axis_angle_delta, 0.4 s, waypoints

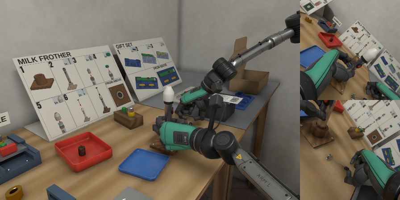R 538 -132 22, 3 -8 -100, 94 33 0, 12, tips 17 27 106, 18 65 108, 7 44 74, -10 40 66, -21 39 60. L 527 36 88, 63 -76 -18, -77 -64 0, 17, tips 15 -31 124, 24 -63 125, 6 -63 125, -10 -43 56, -22 -41 51. Base. Camera 196 570 383, 56 -75 -34, -81 -59 -2

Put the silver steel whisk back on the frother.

right position: 0.0 -0.1 -0.2; rotation: -0.94 -0.33 0.02 0.7; gripper: 1.1; thumb: 0.0 0.1 0.0; index: -0.1 0.1 0.0; middle: 0.0 0.0 0.0; ring: 0.0 -0.1 0.0; little: 0.0 0.0 0.0
left position: 0.0 0.0 0.0; gripper: 0.2; thumb: 0.1 -2.0 -0.7; index: -0.1 0.9 -0.3; middle: 0.0 1.1 -0.5; ring: 0.0 0.0 0.0; little: 0.1 0.0 0.0
